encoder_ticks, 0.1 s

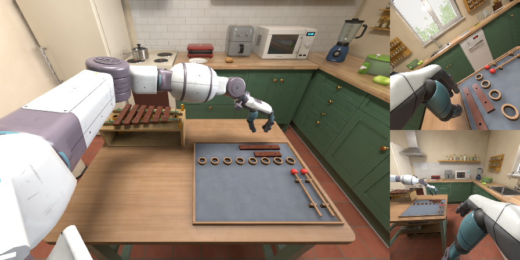R joints 14 58 64 111 117 -102 3, 401 -551 1152, -8 55 -83, 92 36 15, 119, tips 21 -13 152, 30 130 154, 6 130 155. L joints 119 51 -100 87 109 -33 -25, 865 208 917, 12 -15 -98, -65 74 -19, 31, tips 21 -32 153, 34 -84 155, 9 -84 155. Torso joints 406. Base. Head 40 38. Camera 212 56 1370, 60 51 -61, 65 -76 0
2202,2708,2774,3312,3374,892,2083,119,21,-13,152,30,130,154,6,130,155,3402,2630,905,3033,3292,1668,1765,31,21,-32,153,34,-84,155,9,-84,155,406,0,0,2048,2508,2479

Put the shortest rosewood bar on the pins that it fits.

2203,2709,2775,3312,3375,892,2084,119,21,-13,152,30,130,154,6,130,155,3395,2566,896,2987,3288,1705,1778,32,21,-32,153,34,-84,155,9,-84,155,405,0,0,2048,2507,2479
